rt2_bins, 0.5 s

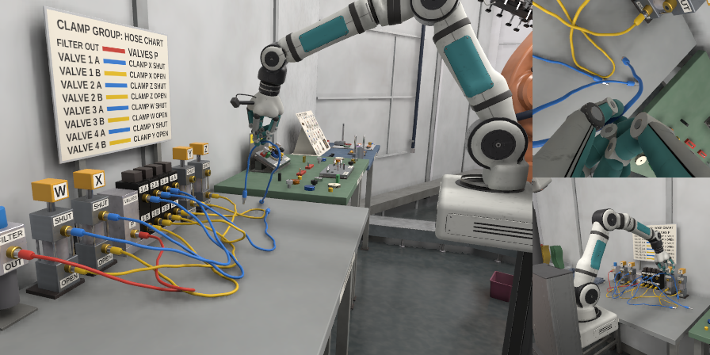R 678 -24 241, 27 -19 -94, -9 -98 17, 16, tips 0 -10 149, -20 6 93, 17 23 147, -6 8 148, 12 4 124. Base. Camera 160 1069 393, 40 -89 -22, -91 -41 1

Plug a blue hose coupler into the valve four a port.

0 129 131 116 105 140 131 253 128 128 128 128 128 128 128 128 128 128 128 128 128 128 128 128 128 128
